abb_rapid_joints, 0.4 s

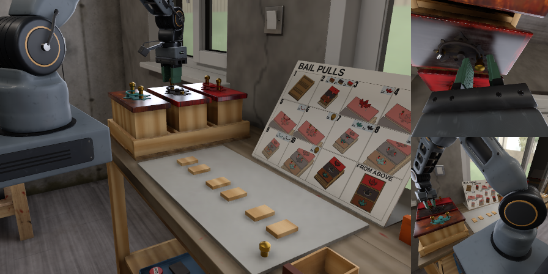R joints -24 37 91 0 52 12, 521 204 190, 0 0 -100, -21 98 0, 29. Torso joints 581. Base. Camera -81 -795 376, 56 76 -32, 80 -60 0
MoveAbsJ [-23.8,36.6,91.0,0.1,52.3,11.6], vmax, fine, tool0;
g_MoveTo 29.3;
Set_torso [581.0];
Set_base [0.0,0.0,0.0];

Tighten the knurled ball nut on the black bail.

MoveAbsJ [-23.7,36.7,91.0,0.1,52.4,-41.7], vmax, fine, tool0;
